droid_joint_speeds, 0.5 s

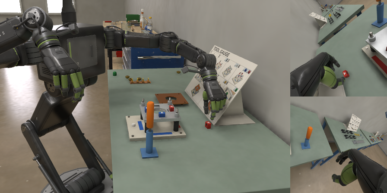R joints 94 76 -64 121 78 -90 47, 430 -331 245, 0 0 -100, 100 -8 0, 41, tips 15 19 124, 24 75 125, 6 75 126, -10 40 66, -21 39 60. L joints 89 32 -96 61 101 -47 -15, 657 169 64, 0 0 -100, -77 64 0, 22, tips 15 -21 125, 15 -73 126, 6 -43 74, -10 -40 66, -22 -39 59. Torso joints 392. Base. Camera 1002 -747 517, -55 75 -37, 80 60 2

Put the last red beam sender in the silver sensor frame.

[0.00, 0.00, 0.00, 0.00, 0.00, 0.00, 0.00, 0.57, 0.000, 0.000, 0.000, 0.000, 0.000, 0.000, 0.000, 0.000, 0.000, 0.000, 0.000, 0.000, 0.000, 0.000, 0.000, -0.12, -0.02, 0.01, -0.04, -0.05, 0.10, -0.02, 0.73, 0.000, 0.000, 0.000, 0.000, 0.000, 0.000, 0.000, 0.000, 0.000, 0.000, 0.000, 0.000, 0.000, 0.000, 0.000, 0.000, 0.000, 0.000, 0.000]
